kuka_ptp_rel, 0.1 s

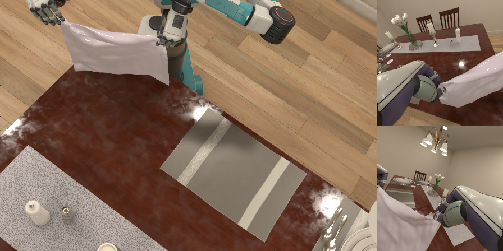R joints -8 57 84 117 110 -99 9, 280 -456 384, 34 43 -84, 90 10 42, 0, tips 16 42 123, 21 53 120, 4 50 124, -13 47 120, -28 50 106. L joints 105 13 -70 127 76 -94 111, 338 -135 309, -17 -32 -93, -98 17 12, 0, tips 16 -45 122, 20 -61 122, 4 -53 124, -12 -51 120, -28 -53 107. Torso joints 320. Camera 1191 -333 1557, -38 18 -91, 17 98 12

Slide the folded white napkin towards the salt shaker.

; hold
